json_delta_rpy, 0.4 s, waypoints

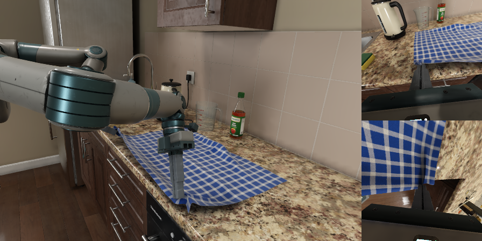R 495 -595 973, -19 -49 -85, 6 -87 49, 2. L 493 -57 972, 84 0 -54, 0 -100 0, 2. Camera 174 -1052 1373, 54 78 -32, 83 -56 4

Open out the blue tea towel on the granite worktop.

{"right": {"position": {"x": -9.8, "y": -0.1, "z": -35.4}, "rotation": {"roll": 1.8, "pitch": 4.1, "yaw": -1.5}, "grip": 0.00}, "left": {"position": {"x": -7.8, "y": -0.1, "z": -33.5}, "rotation": {"roll": 0.0, "pitch": 2.0, "yaw": 0.0}, "grip": 0.00}}
